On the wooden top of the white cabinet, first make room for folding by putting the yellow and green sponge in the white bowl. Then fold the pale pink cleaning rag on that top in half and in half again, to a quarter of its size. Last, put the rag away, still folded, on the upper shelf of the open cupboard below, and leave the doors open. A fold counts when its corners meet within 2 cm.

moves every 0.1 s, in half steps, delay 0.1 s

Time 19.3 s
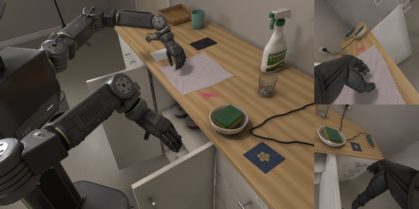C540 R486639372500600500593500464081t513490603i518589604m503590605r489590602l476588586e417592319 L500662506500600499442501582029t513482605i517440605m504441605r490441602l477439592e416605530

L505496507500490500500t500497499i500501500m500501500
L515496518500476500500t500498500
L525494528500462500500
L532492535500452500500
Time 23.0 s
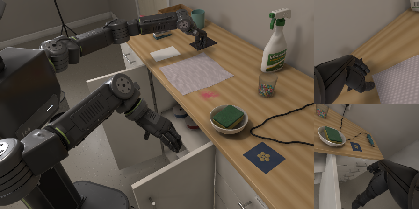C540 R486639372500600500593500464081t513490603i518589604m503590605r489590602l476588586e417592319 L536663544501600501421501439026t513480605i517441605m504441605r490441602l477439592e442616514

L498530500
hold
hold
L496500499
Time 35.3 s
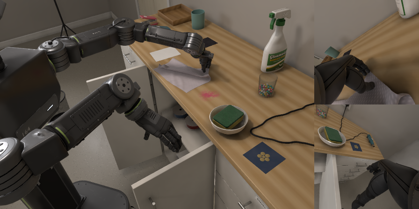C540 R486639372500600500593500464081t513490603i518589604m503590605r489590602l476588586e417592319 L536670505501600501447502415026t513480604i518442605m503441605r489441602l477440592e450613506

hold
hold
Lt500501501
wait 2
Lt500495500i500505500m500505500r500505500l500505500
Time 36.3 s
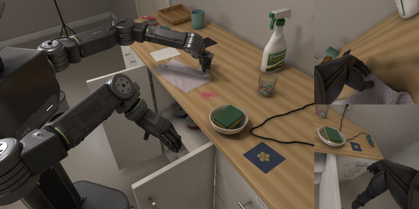C540 R485639371500600500593500464081t513490603i518589604m503590605r489590602l476588586e417592319 L536670505501600501447502415016t512476605i518447605m503447605r489447602l477446592e450613506

Lt500494500i500505500m500505500r500505500l500505500
L498504500t500494500i500505500m500505500r500506500l500505500
Lt501494500i500505500m500505500r500505500l500505500
L498502500t501493499i500506500m500505500r500506500l500505500
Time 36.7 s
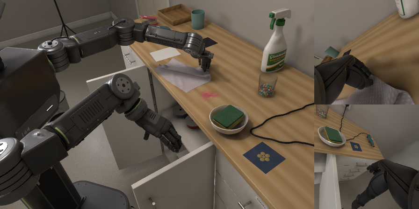C540 R485639372500600500593500464081t513490603i518589604m503590605r489590602l476588586e417592319 L536670505501600501447502415005t512471605i518453606m503453605r489454602l477452592e450613506

Lt501493499i500506499m500505500r500506500l500505500
Lt500493500i500506499m500505500r500506500l500505500
L498504500t500498500i500506498m500506500r500505500l500505500
Lt500496499i500505499m500504500
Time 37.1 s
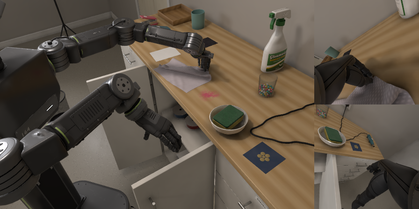C540 R485639372500600500593500464081t513490603i518589604m503590605r489590602l476588586e417592319 L536669505501600501447502415000t512469606i518456606m503457606r489460603l476457592e450613506

L498504500t501489497i499506498m500504498
Lt501483494i499508497m500504497
L498502498t502479493i498510496m501505497
hold
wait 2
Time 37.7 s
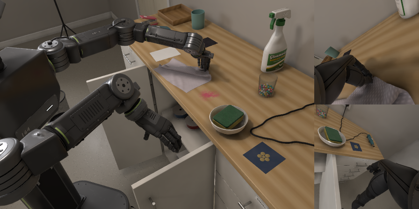C540 R486639372500600500593500464081t513490603i518589604m503590605r489590602l476588586e417592319 L536669505501600501447502415000t512468606i517457606m504458606r489462603l477460592e450613506

L493482495500502500500
L490460488500506500500
L479434473500512500500
Re503502504 L468418457500516500500e483460521
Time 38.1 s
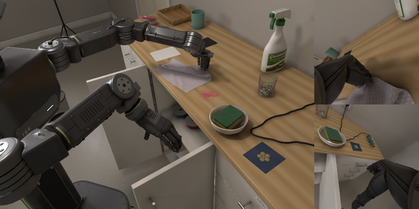C540 R486639372500600500593500464081t513490603i518589604m503590605r489590602l476588586e417592319 L536666504501600501445502417000t511468606i517457606m504458606r489462603l477460592e449612507

Re502504502 L460420446500516500500e483444519
L458432444500516502500e482434515
L466456457e489450508
L477476476500506502500e494470503
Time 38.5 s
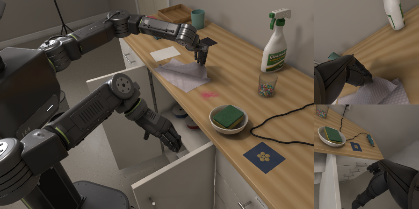C540 R485639371500600500593500464081t513490603i518589604m503590605r489590602l476588586e417592319 L530655496502600502438502422000t511468606i517457606m504458606r489462603l477460592e446604511

Le502486498
hold
hold
hold
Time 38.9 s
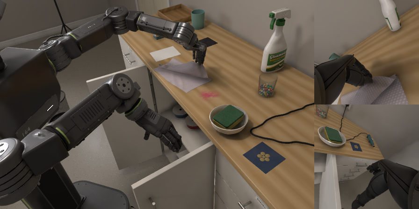C540 R486639372500600500593500464081t513490603i518589604m503590605r489590602l476588586e417592319 L529654495501600502437502422000t511468606i517457606m504458606r489462603l477460592e446602511

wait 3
L484492480500502500500e500486498
L471488462500504500500e496468499
L455488441498508500500e494458499
L447492430498510500500e493452497
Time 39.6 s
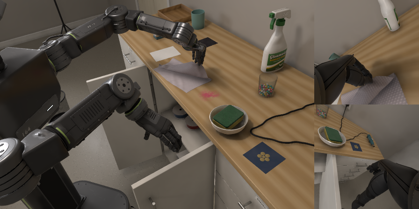C540 R486639372500600500593500464081t513490603i518589604m503590605r489590602l476588586e417592319 L528654493501600502437502423000t511468606i517457606m504458606r489462603l477460592e446600511

L445506426498510502500e499466494
L447522428498510502500e505480491
L452538435498508502500e508496490
L460548444498508502500e512502488
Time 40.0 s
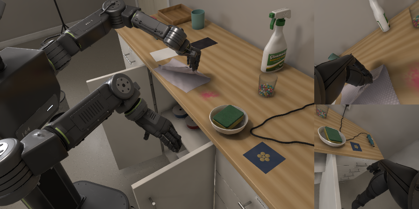C540 R485639372500600500593500464081t513490603i518589604m503590605r489590602l476588586e417592319 L521654483501600501433501426000t511468606i517457606m504458606r489462603l477460592e445595511

L468554455498508502500e514508487
L473556462498508502500e514510487
L479550471e514510487
L484542476498506500500i500510496e512506488
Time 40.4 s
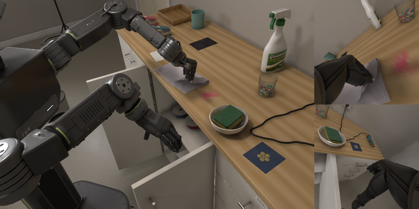C540 R486639372500600500593500464081t513490603i518589604m503590605r489590602l476588586e417592319 L516662475500600500430500429000t511468606i517457606m504458606r489462603l477460592e446595509

L487526486t502486495i501505498m499501498r500496500l499497500e507502493
Lt501498498i501496500m499494499r499489500l499491501e505504495
Lt501506499i500488501m500489500r500487500l500487500
Lt501507499i500490500m500490500r500488500
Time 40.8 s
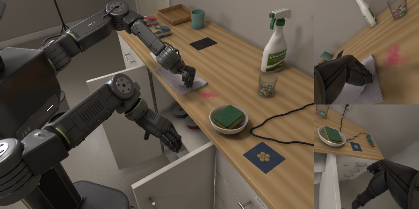C540 R486639372500600500593500464081t513490603i518589604m503590605r489590602l476588586e417592319 L514667472500600500428500430001t512469605i518456606m503454605r489456602l476455592e447596508

Li500490499m500493500l501493499
Li500496499m500498500l501496500
Lt500501500
Li500501500
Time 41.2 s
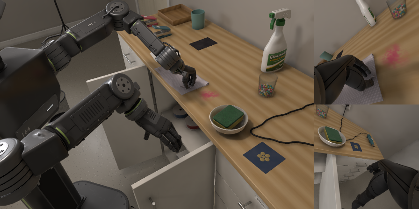C540 R486639372500600500593500464081t513490603i518589604m503590605r489590602l476588586e417592319 L514667472500600500428500431017t513475605i518446606m503446605r489447602l477446592e447597508

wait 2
L498492498500526500500t500505500i500495500m500495500r500494500l500495500
L498484498500552500500t500510500i500489500m500489500r500490500l500490500e466520538
L498476498500574500500t500511500i500489500m500489500r500490500l500489500e449536556
L496472499500584498500r500492500e445544556
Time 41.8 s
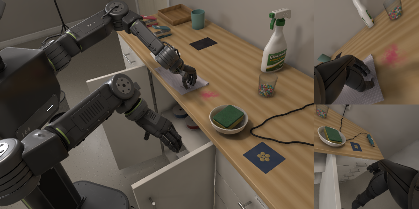C540 R486639372500600500593500464081t513490603i518589604m503590605r489590602l476588586e417592319 L514667472499600500422499437025t513479605i518442606m503442606r489441603l477440592e446597510

L496472503502586498500e444542552
L498472502502588498500
L499474506500588498500
L499474506500588498500
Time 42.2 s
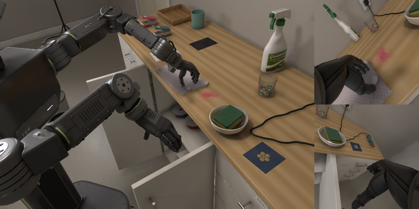C540 R486639372500600500593500464081t513490603i518589604m503590605r489590602l476588586e417592319 L514663472499600500402499482039t512487605i518435606m503435606r489434603l477433592e435604520

L500478510500588498500
L498480513500588498500
L499484516500590498500
L499486520498590498500
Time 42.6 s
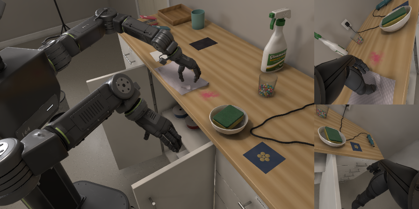C540 R486639372500600500593500464081t513490603i518589604m503590605r489590602l476588586e417592319 L514660473499600501402499522039t512487605i518435606m503435606r489434603l477433592e431606523

L502488522498590498500
L502488524498588498500
L502490522500586498500
L499490520500582498500
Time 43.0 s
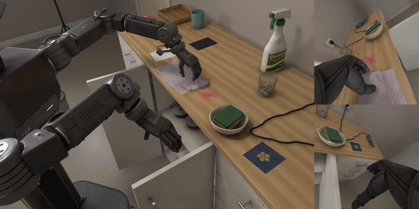C540 R486639372500600500593500464081t513490603i518589604m503590605r489590602l476588586e417592319 L514659477499600501423499563040t512487605i518435606m503435606r489434603l477433592e430606524

L498492514500560498500
L499494506498536498500
L498496502
hold
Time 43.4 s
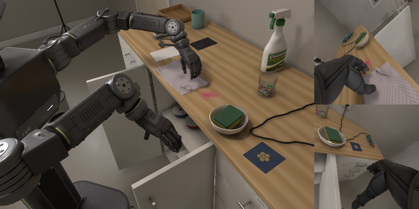C540 R486639372500600500593500464081t513490603i518589604m503590605r489590602l476588586e417592319 L514658480500600500449500586040t512487605i518435606m503435606r489434603l477433592e434606521

hold
hold
L497498494502480500500t500496500i500503500m500504500r500503500l500501500
L496500490502458500500t500494500i500506500m500506500r500506500l500503500
